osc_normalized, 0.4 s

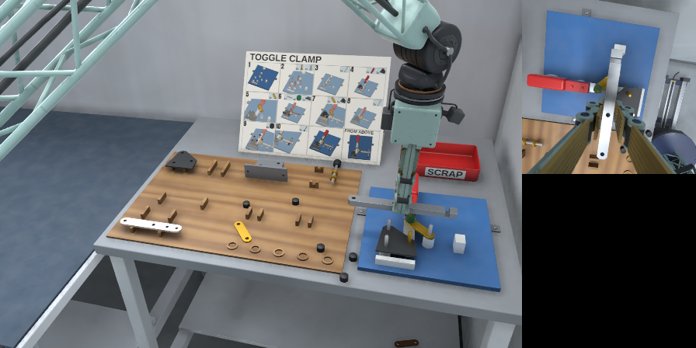R 239 -891 116, 1 2 -100, -85 53 1, 22. Base. Camera -472 -406 744, 81 -20 -55, -28 -96 -6

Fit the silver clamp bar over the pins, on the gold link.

[-0.232, -0.313, -0.040, 0.000, 0.000, 0.000, 1.00, 0.000, 0.000, 0.000]
